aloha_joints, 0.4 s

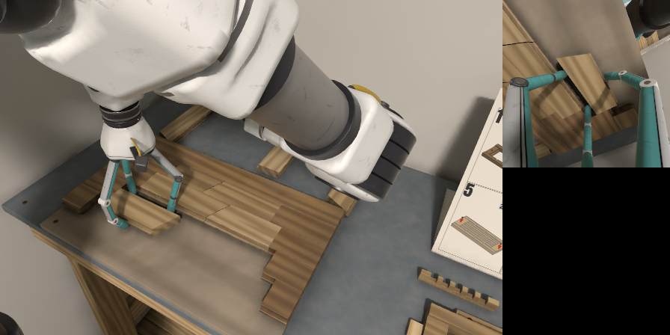R joints 33 38 -61 115 -133 96 147, 334 -86 24, 0 0 -100, -10 99 0, 88, tips 0 -50 199, 39 25 198, -45 31 198. Torso joints 491. Base. Camera -146 -335 563, 76 7 -65, 12 -99 3
[0.581, 0.672, -1.070, 2.008, -2.322, 1.674, 2.566, 0.50, 0.000, -0.050, 0.199, 0.039, 0.025, 0.198, -0.045, 0.031, 0.198, 0.491, 0.000, 0.000, 0.000]

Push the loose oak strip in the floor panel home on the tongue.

[0.581, 0.672, -1.070, 2.008, -2.322, 1.675, 2.567, 0.45, 0.000, -0.043, 0.199, 0.040, 0.024, 0.199, -0.038, 0.026, 0.199, 0.491, 0.000, 0.000, 0.000]
